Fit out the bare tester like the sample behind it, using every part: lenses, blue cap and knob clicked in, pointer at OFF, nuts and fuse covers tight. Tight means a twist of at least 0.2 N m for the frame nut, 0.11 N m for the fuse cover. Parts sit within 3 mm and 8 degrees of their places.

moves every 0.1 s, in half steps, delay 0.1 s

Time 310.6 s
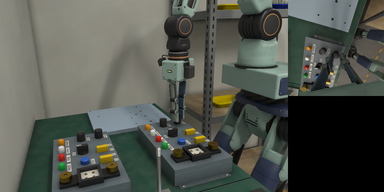C516 R527572438499600499573501569022e563424456

R501500502500606500500
R501500502500604500500
R501500502500606500500
R503500501500602500500
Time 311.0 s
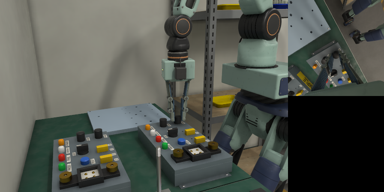C516 R527572438499600500600501496022e565424451

R503500503500604500500e516502470
R503500503500606500500
R503500503500606500500
R503500503500604500500
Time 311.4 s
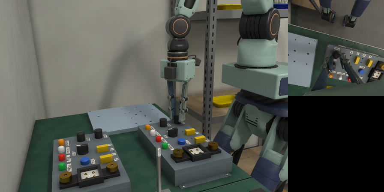C516 R527572437499600500568501427022e568425445

R503500501502606499500
R504500500502604499500
R504500500500604500500
R504500500500602500500e518510465
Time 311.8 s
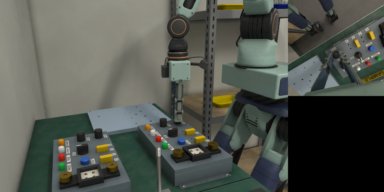C516 R527572437499600501495501400022e571426439

R504500500499604498500
R504500500499606498500
R504500500500604500500
R504500499500604500500
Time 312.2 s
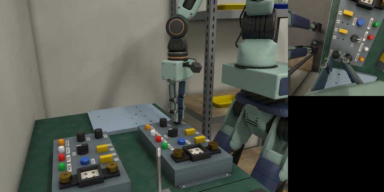C516 R526572437500600501426500433022e574428432

R502500499499606498500e520520458
R502500499500604500500
R502500499500606500500
R502500499500602500500
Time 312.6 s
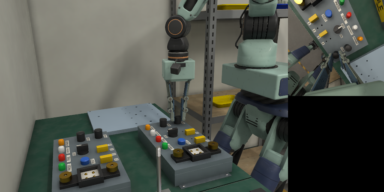C516 R526572437501600500400501507022e578432423

R502500499500602500500
R500500500500604500500
R500500500500604500500e518532454
R500500500500604500500
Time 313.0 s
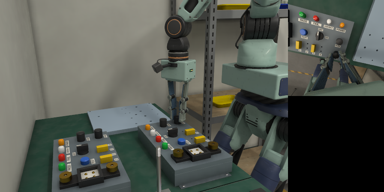C516 R526572438501600499434501575022e582437415

R500500500500592500500
R499500498500574500500
R497500499500542500500
R498500501500514500500
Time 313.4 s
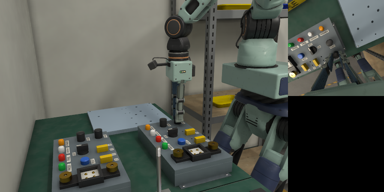C516 R526572438500600499490501599022e585443408

hold
R498500501500500500500
hold
R498500501500500500514
R498500501500500500508
hold
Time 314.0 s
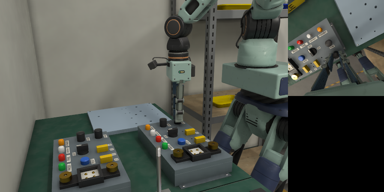C516 R526572438500600499493501600023e585443407

hold
R502500499500494500500
R502500499500468500500
R500500500500440500500
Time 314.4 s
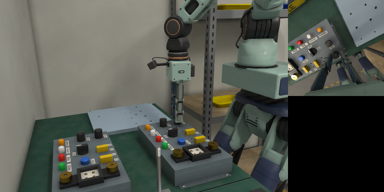C516 R526572438500600499491501600031e585443407

R500500500500416500500e489480526
R500500500500402500500
R502500499500396500500
R501498502500394500500
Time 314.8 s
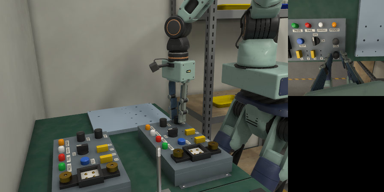C516 R526572438501600500438501579031e582439413

R500498500500394500500
R500500500500396500500e484480535
R500500500500396500500
R500500500500396500500
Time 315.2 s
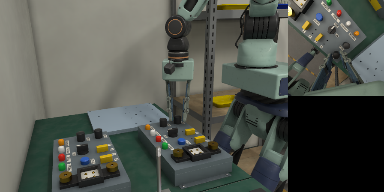C516 R526572437501600500401501510031e579433422

R500500500500396500500
R500500500500394500500
R502498499500396500500
R500498500500396500500
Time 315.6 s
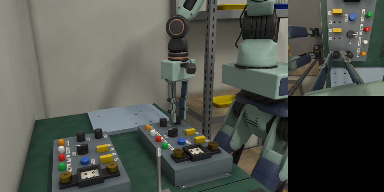C516 R526572437500600501423501437031e575429430

R500500500502396499500
R500500500500394500500e486492525
R500500500499396498500
R498500501500398500500
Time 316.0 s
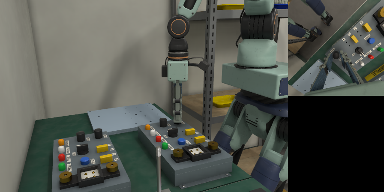C516 R527572437499600501491501400031e572426437

R498500501500396500500
R503498501500396500500
R502498499500396500500
R500500500500396500500
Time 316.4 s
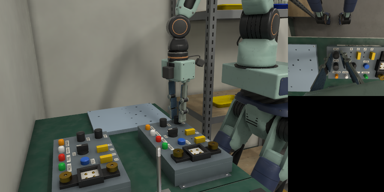C516 R528572437499600500564501423031e569425444

R500500500500396500500
R500500500500394500500
R500500500500398500500
R498500501500398500500
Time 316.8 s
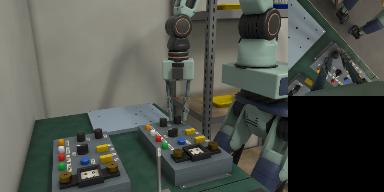C516 R528572438499600500600501493031e566424450

R498500501500396500500e491500521
R500500500500396500500
R502500499500394500500
R500500500500396500500
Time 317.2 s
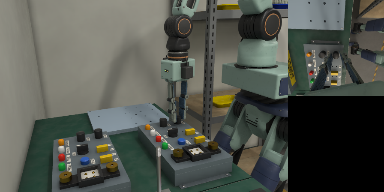C516 R527572438499600499575501566031e563424455

R500502500500396500500
R500502500500398500500
R500500500500410500500
R500500500500426500500
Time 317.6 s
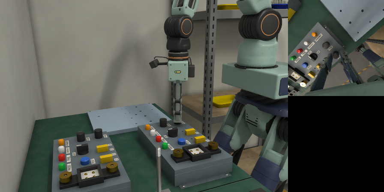C516 R526572438500600499508501600031e561424461

R500500500500458500500
hold
R502500499499498498500
hold
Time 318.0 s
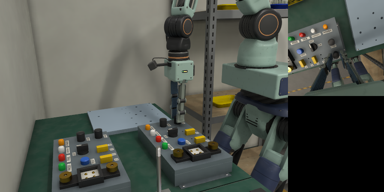C516 R526572438500600499472501596031e559425464

hold
R498500501500500500469
hold
R500500500
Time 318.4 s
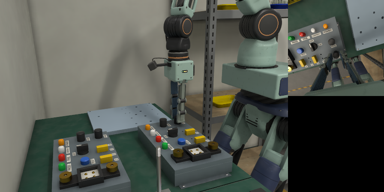C516 R526572438501600499472501596030e559425464

hold
hold
hold
R500500500500506500500
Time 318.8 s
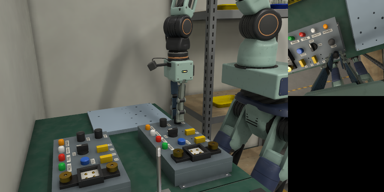C516 R526572438501600499472501596023e559425464

R500500500500532500500e508498484
R500500500500562500500
R500502500501584502500
R500502500500598500500
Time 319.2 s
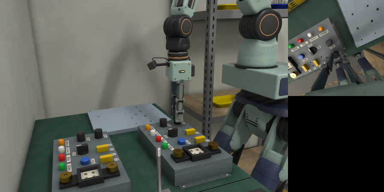C516 R526572438501600499496501600023e560425461

R500502500500604500500
R501502502500606500500
R501502502500606500500
R501500502502608499500
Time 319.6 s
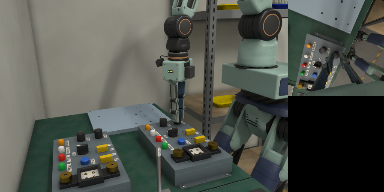C516 R527572438500600499566501575023e563424456

R501500502502606499500
R503500501500606500500e514500466
R503500501500608500500
R503500501502606499500
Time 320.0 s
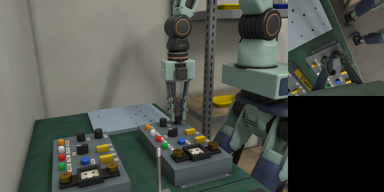C516 R527572438499600499600501504023e565424450

R503500501502606499500
R503500501502604499500
R503500501500608500500
R503502501500606500500
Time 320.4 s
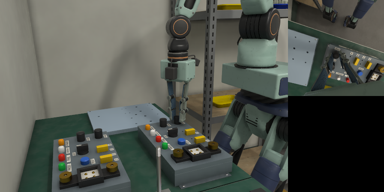C516 R527572437499600500572501431023e568425444

R503500501501604497500
R504500500501604497500
R504500500500606500500e519510462
R503500501500606500500
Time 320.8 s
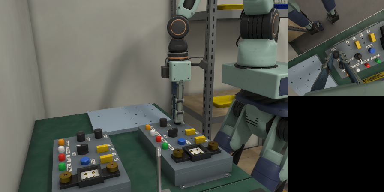C516 R527572437499600501500501400023e571426438

R502500499499608498500
R502500499500604500500
R502500499500604500500
R502500499500608500500
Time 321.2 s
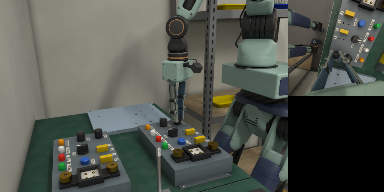C516 R526572437500600501428501430023e574429430

R502500499500606500500e521520457
R502500499500608500500
R502500499500608500500
R502500499500604500500
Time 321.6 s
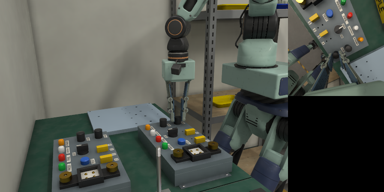C516 R526572437501600500400501505023e578433421

R502500499500606500500
R502500499500604500500e520532458
R500500500500606500500
R500500500500606500500
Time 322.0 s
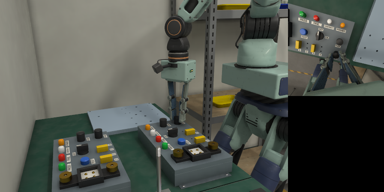C516 R526572438501600499433501574023e582438413

R502500499500596500500
R502500499500580500500
R500500500500548500500
R500500500500516500500
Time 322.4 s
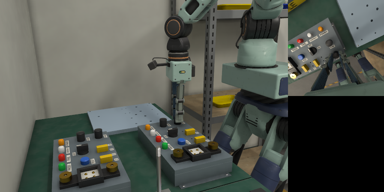C516 R526572438500600499496501600023e585444407

R500500500500504500500
hold
R500500500500502500514
R500500500500502500508
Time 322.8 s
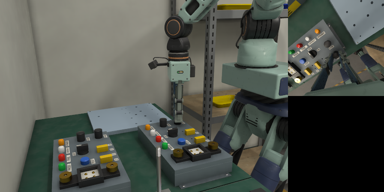C516 R526572438500600499503501600022e585444406

hold
hold
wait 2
R500492500
R500480500e515496500
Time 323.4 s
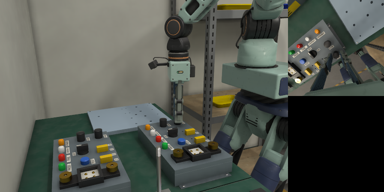C516 R526572438500600499504501600031e585444406

R500460500
R501440502500500500540
R500418504500500500540
R499404507500500500540
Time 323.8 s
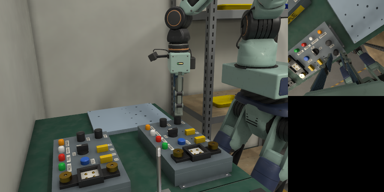C516 R526566438500600499504501600031e591441408

R500406511501500497540
R503422514501500497540
R503440512502500499540
R502462510500500500540
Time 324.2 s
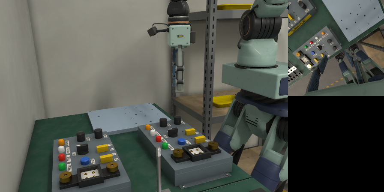C516 R527545440500600499504501600077e601434415

R501476508499500498540
R499484509501500497533
R500490506502500499500
hold
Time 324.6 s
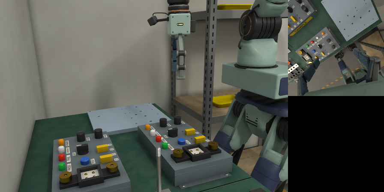C516 R527538443501600499504501600133e603432417

hold
hold
hold
hold
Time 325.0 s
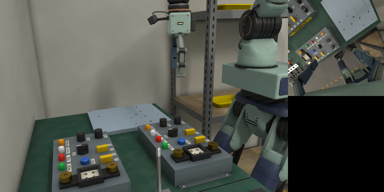C516 R527538443500600499504501600138e604432417

hold
hold
hold
hold
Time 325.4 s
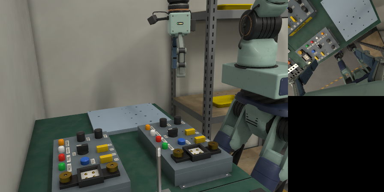C516 R527538443500600499504501600138e604432417

hold
